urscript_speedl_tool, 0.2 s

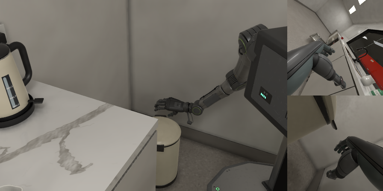R 123 1238 1606, -48 71 51, -84 -54 -4, 84, tips 18 5 148, 25 107 149, 4 107 149, -15 107 145, -33 109 129. L 146 634 320, -100 0 6, 6 -6 100, 114, tips 18 13 147, 25 -124 148, 5 -124 149, -15 -125 145, -33 -123 122. Camera 1539, 0 57 82, 100 0 0

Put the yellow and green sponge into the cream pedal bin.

speedl(in_tool([-0.047, 0.029, -0.032, 0.00, 0.00, 0.00]), a=5) # right
rq_move(66) # right
set_thumb([0.000, 0.000, 0.000]) # right
set_index([0.000, 0.000, 0.000]) # right
set_middle([0.000, 0.000, 0.000]) # right
set_ring([0.000, 0.000, 0.000]) # right
set_little([0.000, 0.000, 0.000]) # right
speedl(in_tool([0.001, -0.001, -0.003, 0.00, 0.00, 0.00]), a=5) # left
rq_move(0) # left
set_thumb([0.000, 0.000, 0.000]) # left
set_index([0.000, 0.000, 0.000]) # left
set_middle([0.000, 0.000, 0.000]) # left
set_ring([0.000, 0.000, 0.000]) # left
set_little([0.000, 0.000, 0.000]) # left
